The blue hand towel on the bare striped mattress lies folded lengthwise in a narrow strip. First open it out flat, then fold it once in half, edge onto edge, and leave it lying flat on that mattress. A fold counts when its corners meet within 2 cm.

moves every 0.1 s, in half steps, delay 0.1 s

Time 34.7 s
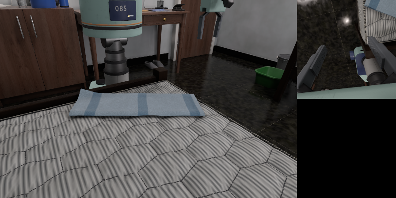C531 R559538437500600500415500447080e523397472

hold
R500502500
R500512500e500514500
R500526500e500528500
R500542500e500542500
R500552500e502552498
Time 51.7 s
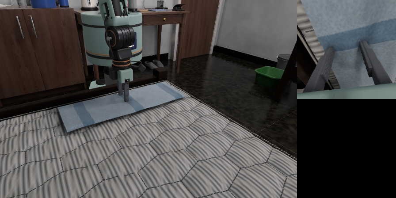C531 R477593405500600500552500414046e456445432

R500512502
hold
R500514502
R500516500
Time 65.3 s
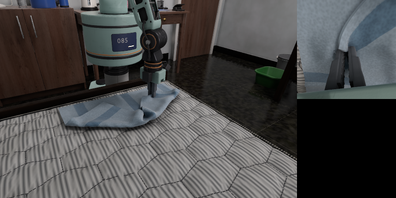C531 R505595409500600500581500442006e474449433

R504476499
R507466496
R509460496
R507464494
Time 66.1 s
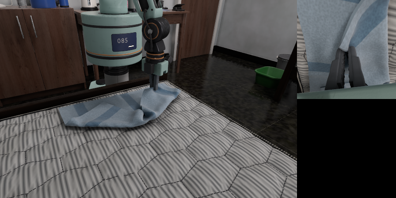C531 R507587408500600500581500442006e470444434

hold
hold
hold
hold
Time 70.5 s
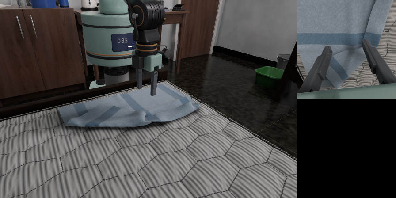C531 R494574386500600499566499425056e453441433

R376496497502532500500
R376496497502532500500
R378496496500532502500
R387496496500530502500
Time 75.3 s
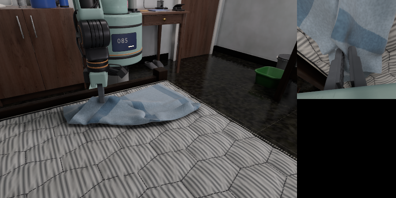C531 R463587383500600500518500402008e442448431

R498552511
R498546509500500500514
R497528507
R497514505500500500528
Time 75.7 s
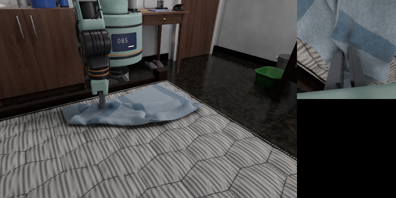C531 R463594384500600500518500402008e443453429

R498502502
R498500502500500500540
R498498502
R499504504502500502526
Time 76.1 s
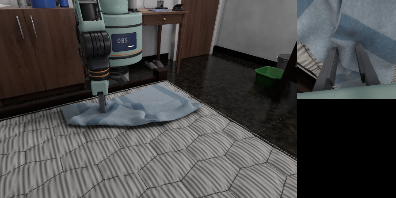C531 R463594384500600499518499402042e443452429

R499506504
R501506504
R501504504
R501500504
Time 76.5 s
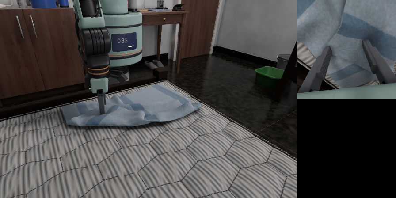C531 R462592384500600500518500402058e443451430

R500500502
R500496500
R500480500
R500460500500500498497
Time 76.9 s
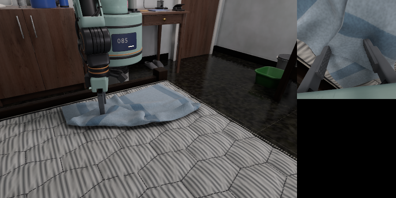C531 R462592385500600500518500402061e443450430

R491440498
R483430498500500500494
R477434497
R479444497
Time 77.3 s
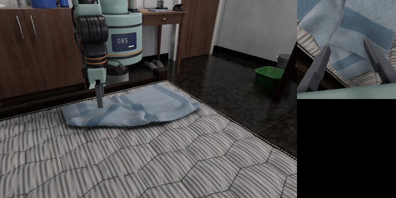C531 R460581384500600500518500402059e439441434

R485466497
hold
hold
hold
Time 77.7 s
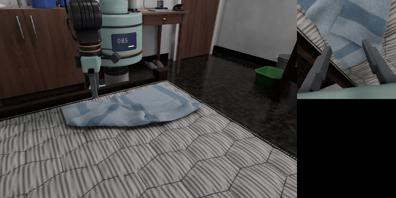C531 R458575384500600500518500402056e438439435

hold
hold
hold
R500504502500490500497
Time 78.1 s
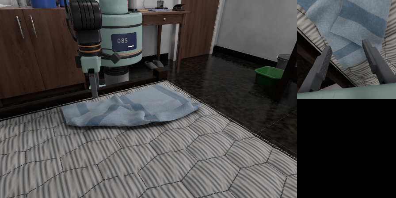C531 R458575384500600500518500402056e438439435

R504510501500480500496
R507516503500470500500
R511520502500464500500
R511522502500460500500
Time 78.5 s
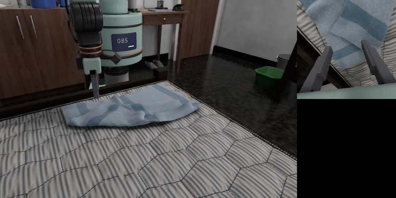C531 R459578384500600501530501405052e437441434

R511522502500458500496
R511522502500458498500
R511522502500458498497
R511522502498458500500
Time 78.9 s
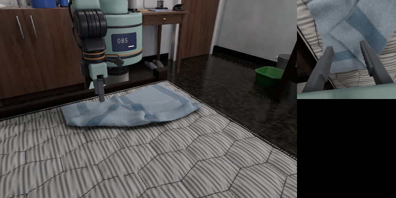C531 R461582384500600501554500416046e435445433

R511522504498458500500
R511520502500458500500
R509520502500458500496
R509522502500460500500
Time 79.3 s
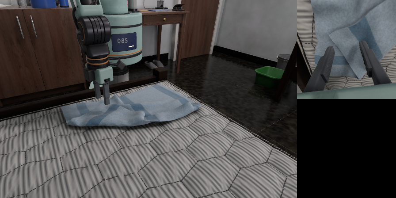C531 R463586385500600500575500434042e434449431

R511520502500462500500
R506520501500472500500
R504522501500482500500
R502524502500492500500
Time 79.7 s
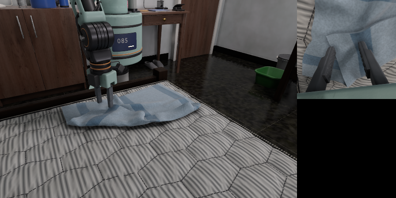C531 R464590385500600500587500451041e434453430

R502524500
R500516500
hold
hold
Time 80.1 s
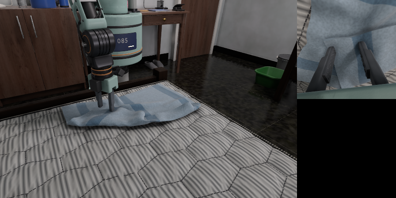C531 R465593385500600500588500453041e434456430

R500504500500500500493
hold
hold
R498504500500500500504
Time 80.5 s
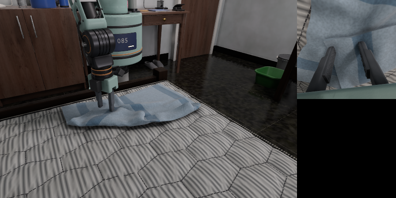C531 R465593385500600500589500454037e434456429

hold
hold
R498502502500500500493
R498504502
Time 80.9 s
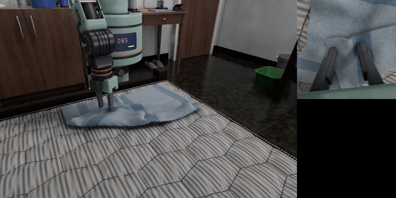C531 R465594385500600500589500454034e434456429

R498506500500500500490
R498508500500500500490
R498508502500500500490
R500508502500500500490
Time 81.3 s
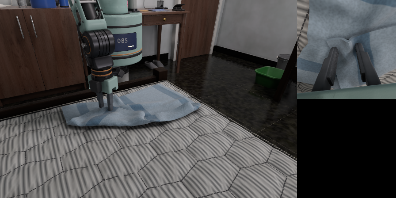C531 R465594385500600500589500454024e434457429

R500506502500502500490
R500504500500502500492
R500502502500500500492
hold
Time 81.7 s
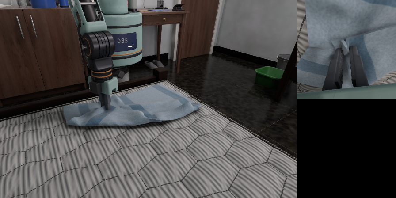C531 R465595385500600500588500453007e434457429

hold
hold
R500498500
R500492500
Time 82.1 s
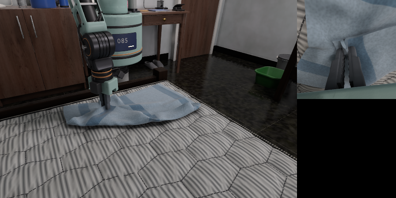C531 R465595385500600500589500454006e434457429

R502482500
R505470497
R507462496
R509460494
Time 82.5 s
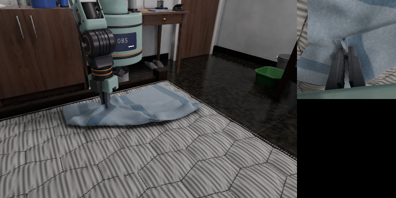C531 R465592385500600500589500454006e434454430

R507470496
hold
hold
hold
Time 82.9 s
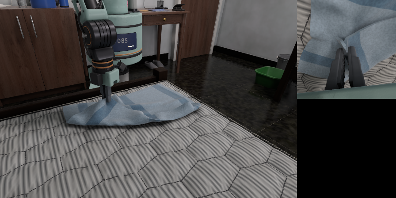C531 R466587384500600500589500454006e434451431

hold
R499496496500508500500
R498492490498516500500
R496488482496528499500
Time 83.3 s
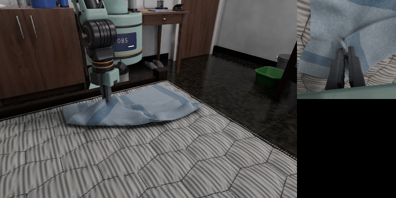C531 R466587384500600500587500451006e435451431

R495486479494536499500e505488503
R494482475493542497500
R497478470493544497500
R501476467493544497500
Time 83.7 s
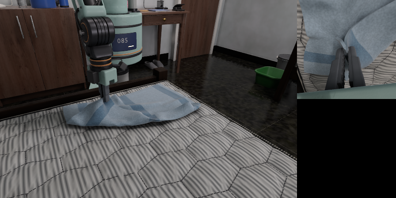C531 R466584380501600496574497433006e436449431

R504476464493544497500
R504476462493544497500
R503478458493544495500
R505480458493544495500
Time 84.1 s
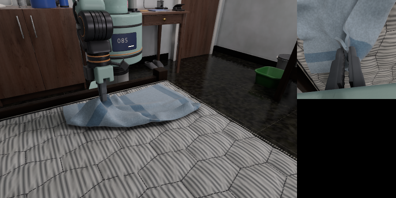C531 R466580373501600492552493415006e439447432

R507482456493542495500
R504484454493542495500
R506486452492544493500
R506490452492544493500
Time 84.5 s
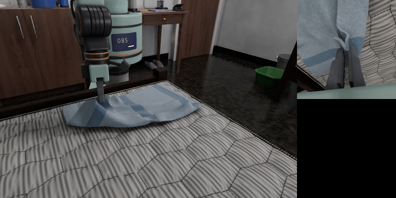C531 R467577365501599487527487405006e443447431

R506494452494544493500
R506498452494544491500
R506500452494542491500
R504502452492542492500
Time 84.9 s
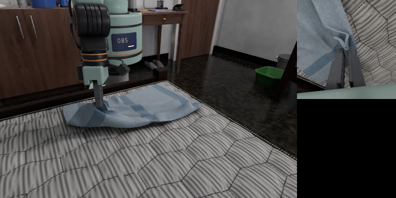C531 R468576357502599484503484401006e445450430

R506504452494542491500
R508508453494544491500
R504510454494544489500
R505514458494542489500
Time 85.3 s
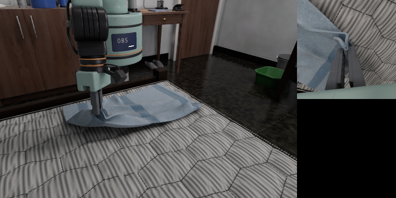C531 R469577347502598479471481406006e450457428

R505516458494542489500
R505518460494542489500
R506520462493544487500
R503522467493542487500
